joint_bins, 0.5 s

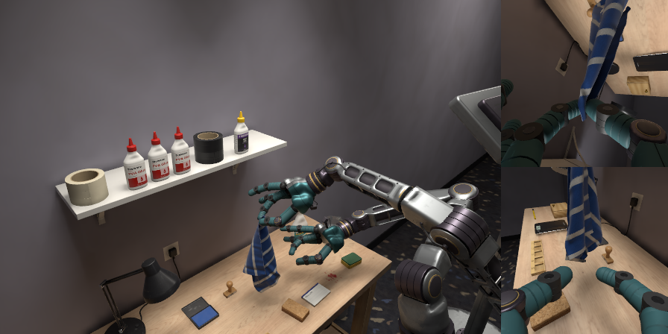R joints 8 -72 -78 140 10 23 -11, 159 -667 1101, 90 -32 -31, -34 -94 -1, 38, tips 0 -35 232, 37 164 207, 0 31 234, -37 164 207. L joints -64 56 38 66 -75 63 -1, 324 -716 1353, 55 -54 -64, 50 83 -27, 0, tips 0 16 233, 37 -125 232, 0 -10 236, -37 -124 232. Torso joints 63. Camera 1111 103 2103, -60 -68 -42, -75 66 -1

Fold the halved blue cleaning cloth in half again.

128 128 128 128 128 128 128 48 128 128 128 128 128 128 128 128 128 128 128 128 131 129 132 128 125 129 127 0 128 128 128 128 128 128 128 128 128 128 128 128 128
